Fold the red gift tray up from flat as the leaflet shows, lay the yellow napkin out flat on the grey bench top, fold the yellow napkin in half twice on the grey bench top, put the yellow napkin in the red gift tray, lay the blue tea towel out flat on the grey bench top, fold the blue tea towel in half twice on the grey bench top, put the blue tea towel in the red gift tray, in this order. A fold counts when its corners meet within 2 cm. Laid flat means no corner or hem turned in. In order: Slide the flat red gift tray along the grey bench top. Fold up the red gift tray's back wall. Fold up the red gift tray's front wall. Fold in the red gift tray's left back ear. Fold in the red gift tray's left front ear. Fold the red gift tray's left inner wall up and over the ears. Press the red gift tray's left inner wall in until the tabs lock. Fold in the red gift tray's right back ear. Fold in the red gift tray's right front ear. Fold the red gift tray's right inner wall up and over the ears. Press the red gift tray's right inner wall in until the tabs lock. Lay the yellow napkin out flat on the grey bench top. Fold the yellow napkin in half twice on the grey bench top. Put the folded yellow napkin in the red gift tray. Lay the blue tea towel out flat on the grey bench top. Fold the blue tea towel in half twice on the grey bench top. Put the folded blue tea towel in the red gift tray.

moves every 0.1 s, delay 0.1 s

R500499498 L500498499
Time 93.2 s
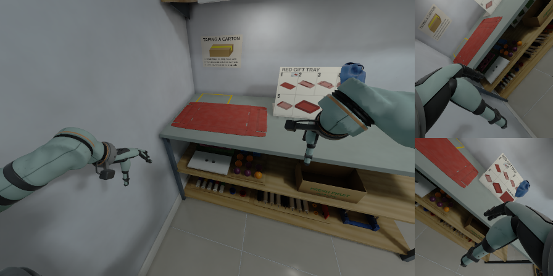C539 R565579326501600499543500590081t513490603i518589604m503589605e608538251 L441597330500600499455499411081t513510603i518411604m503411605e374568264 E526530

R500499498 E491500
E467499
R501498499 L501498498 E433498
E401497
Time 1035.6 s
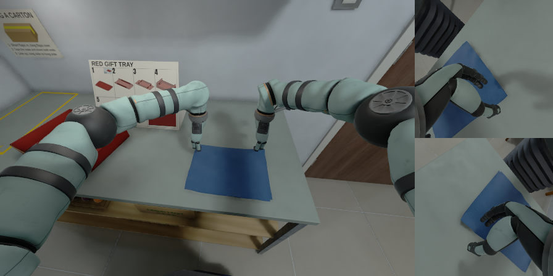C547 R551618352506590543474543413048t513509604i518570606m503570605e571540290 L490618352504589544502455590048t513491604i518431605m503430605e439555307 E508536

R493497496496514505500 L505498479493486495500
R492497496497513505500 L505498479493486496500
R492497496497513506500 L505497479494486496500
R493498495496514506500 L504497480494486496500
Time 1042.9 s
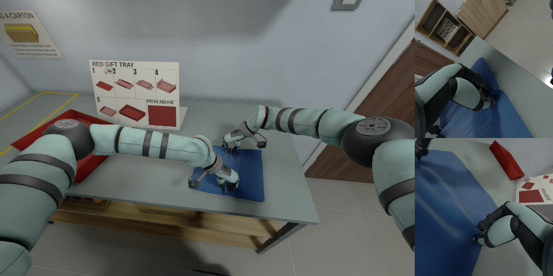C547 R524631350501600502401500513003t512526605i519542606m504542606e574553291 L517631308500600501401500515008t512475605i518450605m503459606e426563305 E508536

Ri499496498m500497498 Lt501497500i500501500m500501500
Rt501512497i498493497m500495498 Lt501493498i500504499m500502499
Rt501515495i498490496m500494497 Lt501488497i500507498m501504498
Rt502517494i498489495m500493497 Lt502484495i500508497m501505497
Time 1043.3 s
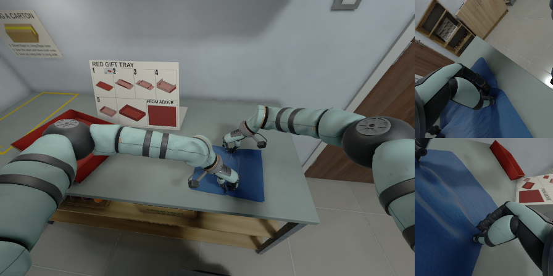C547 R524631350501600502401501513002t512527605i518542605m503541606e574553291 L517631308500600501401500515005t512473605i518452605m503460606e426563305 E508536

Rt502523491i498485493m501492495 Lt503480493i499510496m501507496
R502501499 L500501499m500508496
Ri499485493 L500500499t503481492
R501500499t503523491
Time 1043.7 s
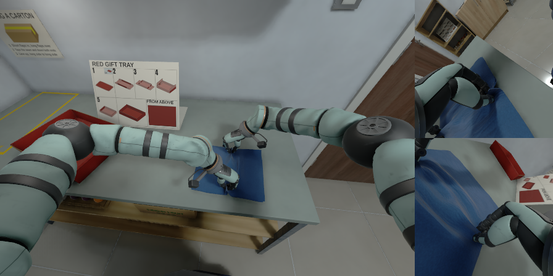C547 R524631349501600502401501513001t512528605i518541605m504541606e574553290 L517631308500600501401500515000t512470604i517457603m502460605e426563305 E508536

L500499499t503481492i500507497
R501499499 L500498498t503481493
R501495499m500491496 L500495498500500501500
R501491499499500501500 L501491499m502508496
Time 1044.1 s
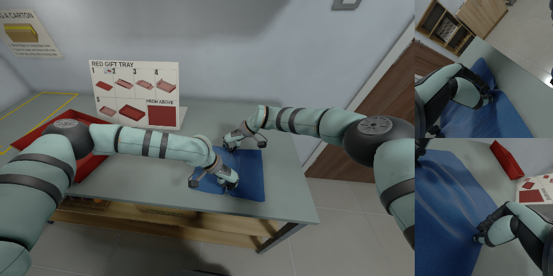C547 R524631349501600502401501513001t512528605i517541605m504541606e574552290 L517630308500600501401500515000t512470604i517457603m502460606e426562305 E508536

R501489498 L501490499i500508497
R500488498 L500489498499500501500t503481493
R499483498 L500483499
R498476498 L501477500500500500500
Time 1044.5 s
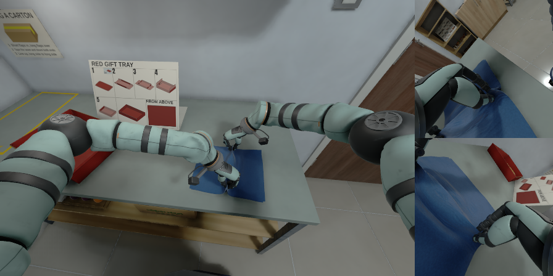C547 R524626349500600501401500514001t512527605i517541605m502540606e575550290 L517626308498600500401498515000t513470604i518457604m502460606e426559305 E508536

R497474498 L501474499t502480492
R497474498 L501474498
R497474498 L501474499
R497474498 L501475499
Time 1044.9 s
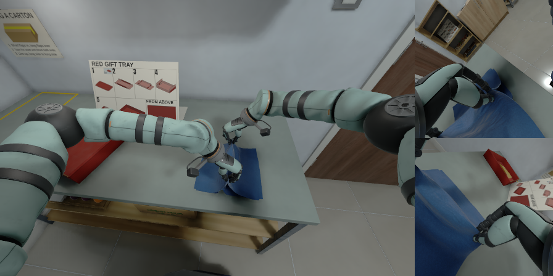C547 R523614349500600501401500513001t512527605i517541605m502540606e577540289 L518613308499600500401499515000t513470604i518457604m502460606e425551305 E508536

R497473498 L500475498
R498474498 L500474498
R499477498 L501476499
R501479499 L502479499
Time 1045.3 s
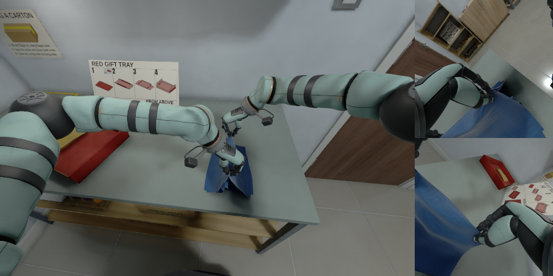C547 R522604349500600501401500513001t512527605i517541605m502540606e577533288 L518603308499600500401499515000t513470604i518457604m502460606e424545305 E508536

R502480499 L502480499
R502480499 L503480499
R501480499 L503480499
R502481498 L503480498
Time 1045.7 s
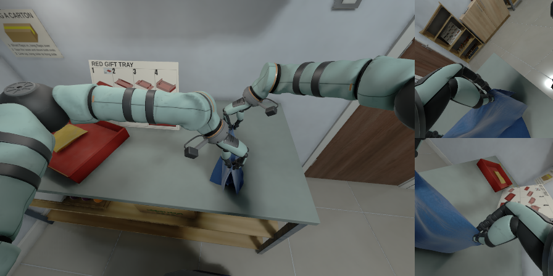C547 R522596349500600501401500513001t512527605i517541605m502540606e577530287 L519595308499600500401499515000t513470604i518457604m502460606e425541305 E508536

R503482498 L504482498
R504484498 L504485498e505491500
R503491498 L503491498
hold
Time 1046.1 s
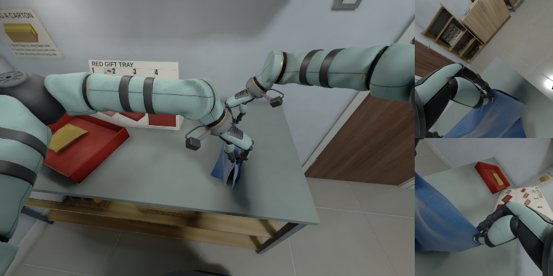C547 R524589349500600501401500513001t512527605i517541605m502540606e578525286 L521589308499600500401499515000t513470604i518457604m502460606e426536305 E508536

R500499499
hold
hold
R500498498
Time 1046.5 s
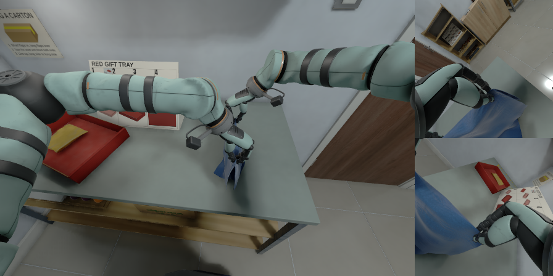C547 R524589349500600501401500513001t512527605i517541605m502540606e578525286 L521589308499600500401499515000t513470604i518457604m502460606e426536305 E508536

hold
hold
hold
hold
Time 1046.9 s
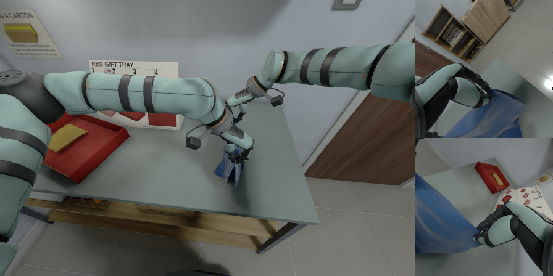C547 R524589349500600501401500513001t512527605i517541605m502540606e578525286 L521589308499600500401499515000t513470604i518457604m502460606e426536305 E508536

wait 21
R500498498
R500495498 L500498501t502484494i499505498m502505497
R500493497 L500498502t501498498i500493501m501492500
R500492497 L500499502t500513500i500481502m500479501
R500491498 L500499502t499518500i500479501m500477499
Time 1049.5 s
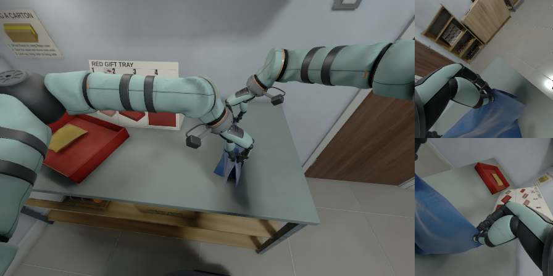C547 R524588349500600501401500513001t512527605i517541605m502540606e579524285 L521589308499600500401499515000t513469604i517455604m502459606e426536305 E508536

R500491498 L501498503t499518501i500483500m501482499
R500490497500499500500 L499498502t500510500i500492499m501490499
R500486496501495500500 L492496500m501496500
R500482495503491499500 L485492499t500501500
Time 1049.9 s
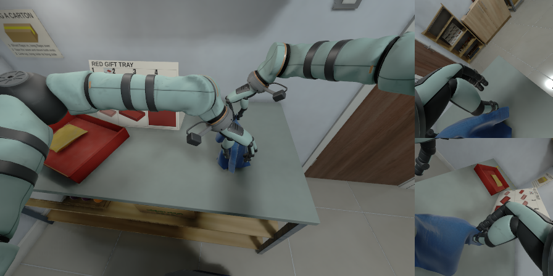C547 R524584348500600501401500512001t512527605i517541605m502540606e579522284 L520588310499600500401499515039t513486604i518434605m503435605e425537304 E508536

R500481494504489499500 L481490499
R500480495504488499500 L480489499
R500480496503488499500 L481489499
R500482496503490499500 L483491499
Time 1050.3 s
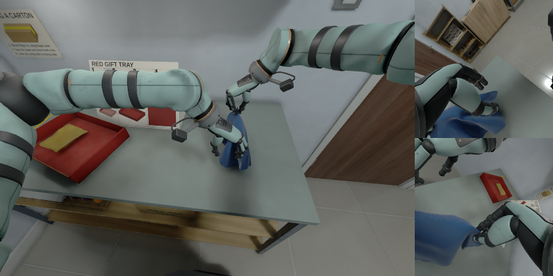C547 R524576347501600507400501495001t512527605i517541605m502540606e578519284 L512584310499600500401499515040t513487604i518434605m503435605e417535302 E508536

R500488497502494499500 L490494499
L497497498
hold
hold
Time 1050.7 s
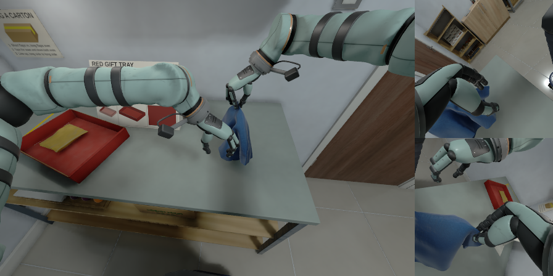C547 R524572347501600509401502487001t512527605i517541605m502540606e577518284 L508583310499600500401499515040t513487604i518434605m503435605e415534301 E508536

hold
hold
L500499499
L501499500
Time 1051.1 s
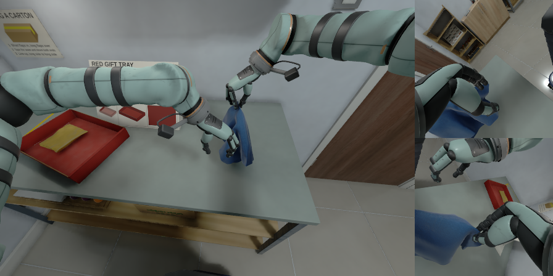C547 R524572347501600509401502487001t512527605i517541605m502540606e577518284 L508583310499600500401499515040t513487604i518434605m503435605e415534300 E508536

hold
hold
hold
hold
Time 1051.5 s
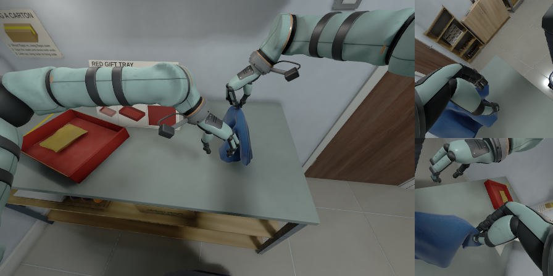C547 R524572347501600509401502487001t512527605i517541605m502540606e577518284 L509583310499600500401499515040t513487604i518434605m503435605e415535301 E508536

hold
hold
hold
hold
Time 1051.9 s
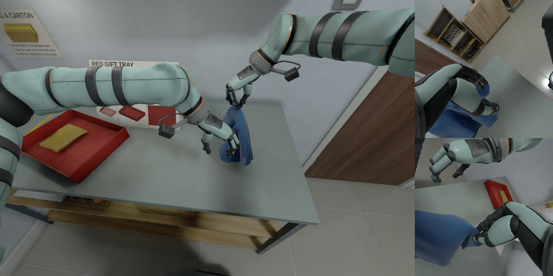C547 R524572347501600509401502487001t512527605i517541605m502540606e577518284 L509583310499600500401499515040t513487604i518434605m503435605e415535301 E508536

hold
hold
hold
R501498497501497499500 L499499498502501499500t500497500i500502500m500502500
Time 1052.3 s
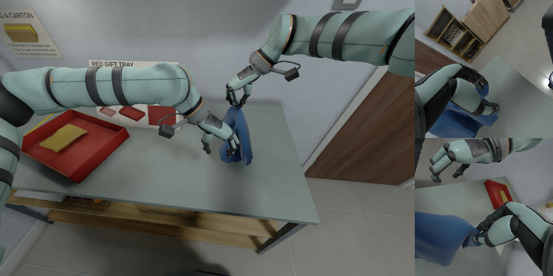C547 R524572347501600509401502487001t512527605i517541605m502540606e577518284 L509583310499600500401499515040t513487604i518434605m503435605e415535301 E508536

R501498497501493498500 L499499498505502498500t500498500i500501501m500501500
R501497497501489497500 L498499499508503497500t501492499i500505500m500503499
R501496496501486496500 L497499499509504496500t500497500i500503500m500503500
R502495496502485496500 L497500499510504496500t500493499i500504499
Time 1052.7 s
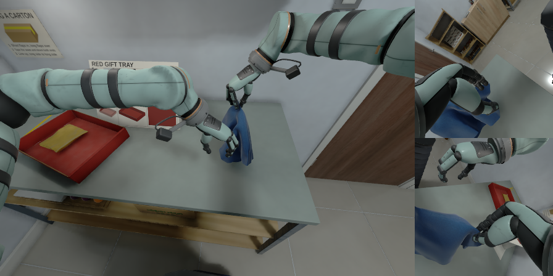C547 R524572346503599511403506475001t513527605i517541605m502540606e573519285 L508583310502600509402501519033t513483604i518437605m504437605e412536299 E508536

R502495496502484496500 L497500499510504496500t500501500i500501500
R502496496501484495500 L498500498510504496500t500496500i500503500m500501500
R502496496501485495500 L498500499510503496500t500503501i500500501e491502496
R502496495502485496500 L497500499510504496500
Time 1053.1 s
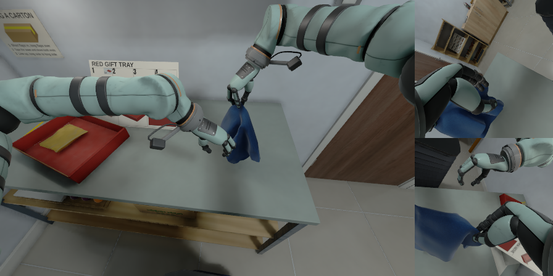C547 R525571346506599514411512455000t513527605i517541605m502540606e568520286 L507584311509597522403503524029t513480604i518439605m504439605e409537298 E508536

R502496495502485495500 L497500499510504496500
R502495496502485495500 L497500499510504495500
R502496496501485495500 L497500499510504495500
R502496495501485495500 L497500499510504496500
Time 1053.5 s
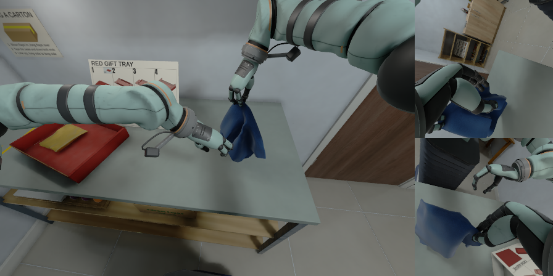C547 R526569345509598519425519436000t513527605i517541605m502539606e562520286 L506584312517592535405506531031t513482605i518439606m504439605e404538296 E508536

R503497495502484496500m502493496 L497500499510504496500
R503497495502484496500 L498500499510504496500
R503496495501485495500 L498500498511504496500
R503496495501485495500 L498500499511504496500
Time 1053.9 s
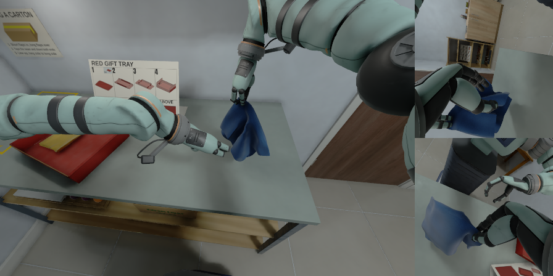C547 R527567344511597524446526420000t514527605i517541605m502539606e555520286 L504584312527583549408507538031t513483605i518439606m504439605e399542292 E508536

R503496495502485495500 L498501499510503496500
R503496495502485495500 L498501499510503496500
R504496496502485496500 L498500499510504496500
R504496496502485496500 L498500499510504496500
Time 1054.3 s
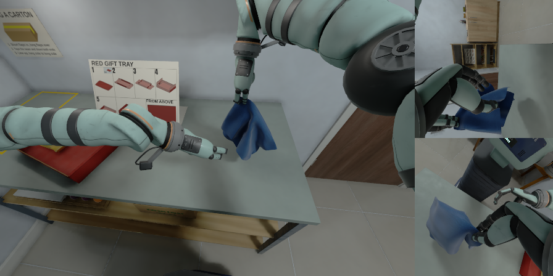C547 R528566344511595529468531410000t514527605i517541605m502539605e552519285 L503585313535572560411506544031t513483605i518439606m504439605e396546290 E508536

R503497495501485495500 L498501499510504496500
R503497495501485495500 L498501500510504496500
R503496495502485495500 L498501500510504496500
R504495495502485496500 L498500499511504496500
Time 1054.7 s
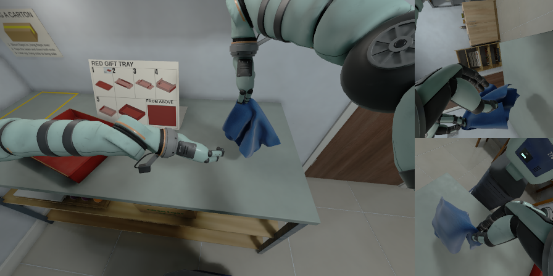C547 R529565344511594533492534406000t515527605i517541605m502539605e550516284 L502586314543560567414505551031t513483605i518439606m504439605e392550287 E508536

R504496496502485496500 L498500499511504496500
R504497496502484495500 L498501499510504496500
R504496496501484495500 L498501500510504495500
R503496496501485496500 L498500500510504495500
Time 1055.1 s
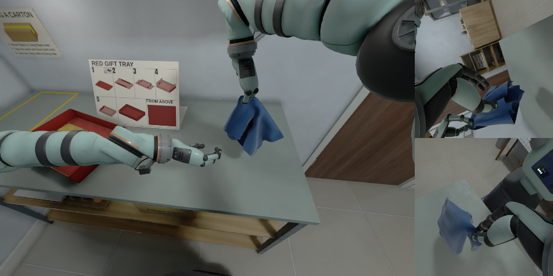C547 R530563343508592538517536408000t515527605i517541605m502538605e550511282 L501586314551546573418502557031t513483605i518439606m504439605e389555283 E508536

R503497496502486496500 L498500500510503496500
R503496496502488497500 L499500499508503497500
R503497496501491498500 L500500499506502498500
hold
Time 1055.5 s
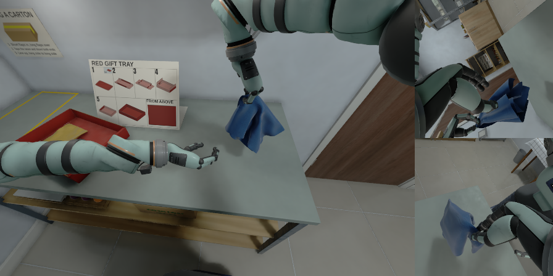C547 R531562342505591541537537415000t516527605i517541605m502538605e552507280 L500586315557533575421499561031t513483605i518439606m504439605e387558281 E508536

R501498498500499499500
hold
hold
hold
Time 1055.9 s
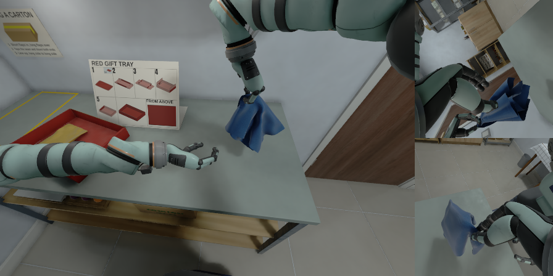C547 R531562342505591542539536416000t516527605i517541605m502538605e552507280 L500586315557531576421498561031t513483605i518439606m504439605e387559281 E508536

hold
R502499498e497501500
L502499498
R502499498
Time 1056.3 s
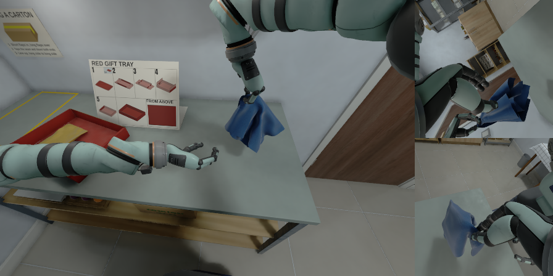C547 R531562342505591542539536416000t516527605i517541605m502538605e551507280 L501587315557531576421498561031t513483605i518439606m504439605e387559281 E508536

hold
hold
hold
hold
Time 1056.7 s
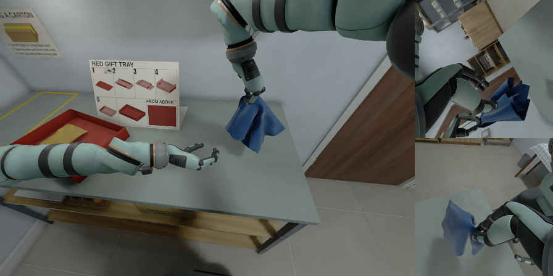C547 R531563342505591541539536416000t516527605i517541605m502538605e551507280 L501587315557532576421498561031t513483605i518439606m504439605e387559281 E508536

hold
hold
hold
hold
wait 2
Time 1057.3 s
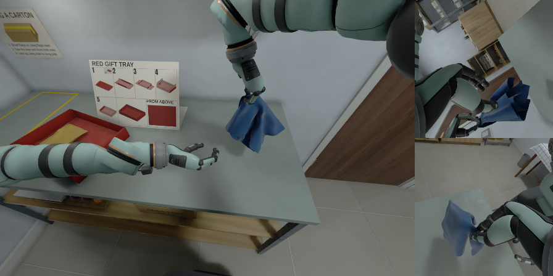C547 R531563342505591542539536416000t516527605i517541605m502538605e551507280 L501587315557531576421498561031t513483605i518439606m504439605e387559281 E508536

hold
hold
hold
hold
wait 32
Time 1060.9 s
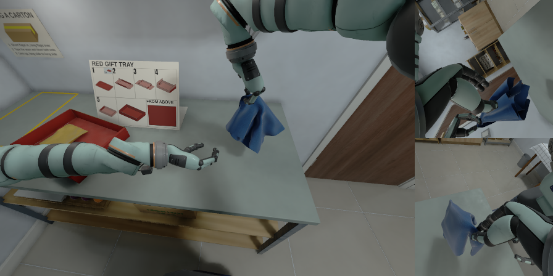C547 R531563342505591542539536416000t516527605i517541605m502538605e551507280 L501587315557531576421498561031t513483605i518439606m504439605e387559281 E508536

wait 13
L500498500497500498500t500498500i500502500
L500497502493500496500i500501500m500501500
L499497505489499494500
L498497507486499492500m500501500
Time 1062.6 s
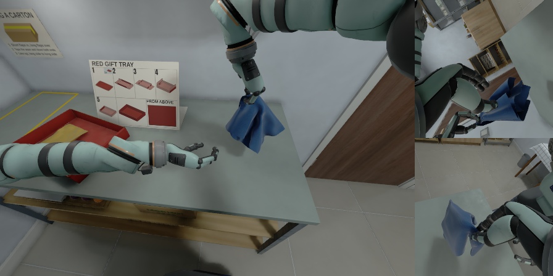C547 R531563342505591542539536416000t516527605i517541605m502538605e551507280 L500586316559535573421506560029t513481605i518440606m504439605e387557281 E508536

L498497507485499491500
L498496508485498491500
L498496508485498492500
L498496507485499492500
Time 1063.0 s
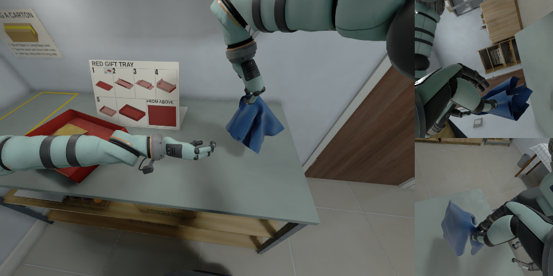C547 R531563342505591542539536416000t516527605i517541605m502538605e551507280 L499586320562543566422531554028t513481605i518440606m504440605e388551282 E508536

L499497507485499492500
L499498507485498492500
L498498507485498491500
L498497507485499491500
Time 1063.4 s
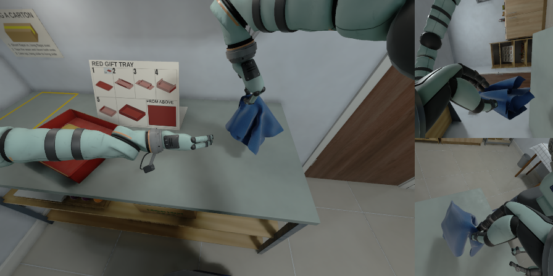C547 R531563342505591542539536416000t516527605i517541605m502538605e551507280 L499585323566549557425549544028t513481605i518440606m504440605e389548283 E508536

L499497507485499492500
L499498508485498492500
L499498508485498491500
L498497507485499491500
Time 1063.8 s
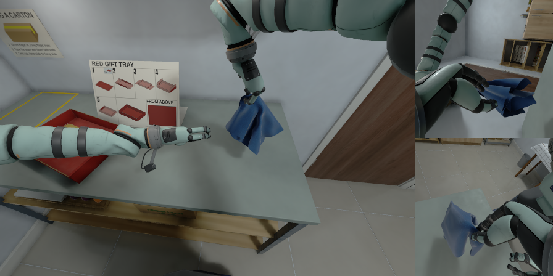C547 R531563342505591542539536416000t516527605i517541605m502538605e551507280 L498584327572552545433570527028t513481605i518440606m504440605e390548285 E508536

L497497508485499492500
L498498508485498492500
L499498507485498491500
L499497507485498491500
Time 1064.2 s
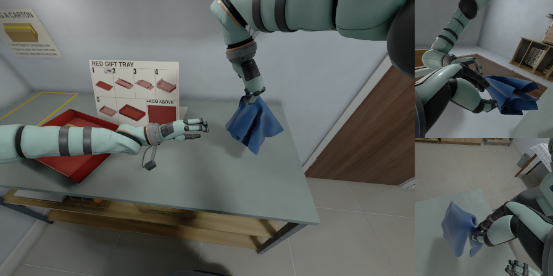C547 R531563342505591542539536416000t516527605i517541605m502538605e551507279 L497584330578552534443582507028t513481605i518440606m504440605e392549286 E508536

L499497507485498492500
L500498507485499493500e506501506
L502498507484499497500
L505497508483500501500
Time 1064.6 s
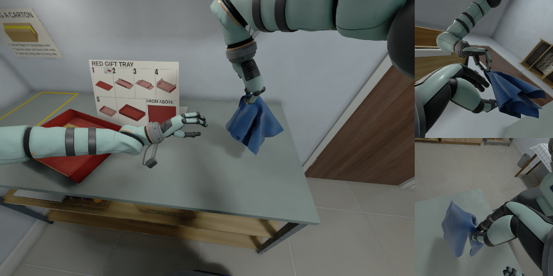C547 R531562342505591542539536416000t516527605i517541605m502538605e551507279 L496583333584550524453587486028t513481605i518440606m504440605e393549288 E508536

L505497509483501503500
L505498510483501503500
L506498509483501503500
L506498509483501504500
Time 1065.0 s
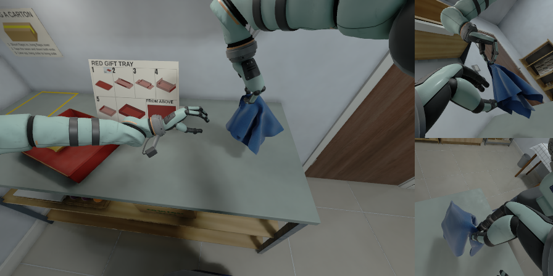C547 R531562342505591542539536416000t516527605i517541605m502538605e551506279 L498582338582557508449578464028t513481605i518440606m504440605e398543291 E508536

L505498510483501504500
L505498510483501504500
L506498509483502503500
L506498509483502503500
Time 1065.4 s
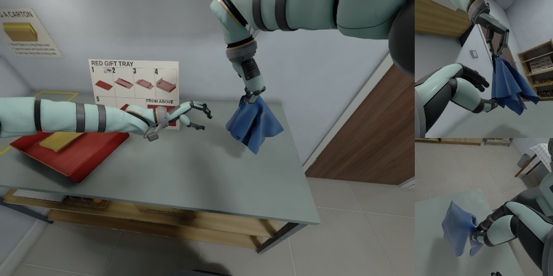C547 R531562342506591542539536416000t516527605i517541605m502538605e551506279 L500582342579561490444563446028t513481605i518440606m504440605e405536295 E508536

L506498509483501504500e524482510
L506498509483501504500
L506498509483501504500
L506498509483501504500
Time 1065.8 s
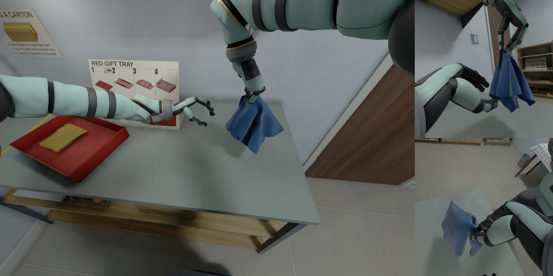C547 R531562342506591542539536416000t516527605i517541605m502538605e551507279 L502582346575560472440544434028t513481605i518440606m504440605e415529299 E508536

L505498509483501503500
L505498509483501503500
L505498509483501504500e523502508
L505498508483501504500
